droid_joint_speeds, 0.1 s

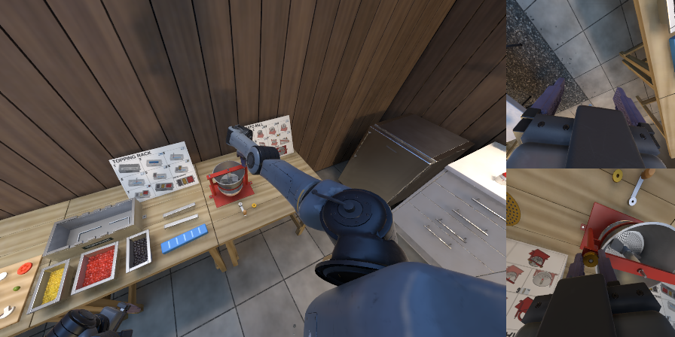R joints 57 39 45 15 61 -67 87, 419 -740 1018, 0 0 -100, 34 94 0, 29. L joints 30 -9 -20 70 10 -101 12, 568 59 1015, 0 0 -100, 0 -100 0, 94. Torso joints 617. Base. Head -74 48. Camera 182 -76 1749, 19 -64 -74, -96 -28 0

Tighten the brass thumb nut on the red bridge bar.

[-0.01, 0.00, 0.01, 0.01, 0.02, 0.00, -0.02, 0.53, -0.01, 0.00, 0.00, 0.01, 0.00, 0.00, 0.00, 0.00, 0.000, 0.000, 0.000, 0.00, 0.00, 0.00]
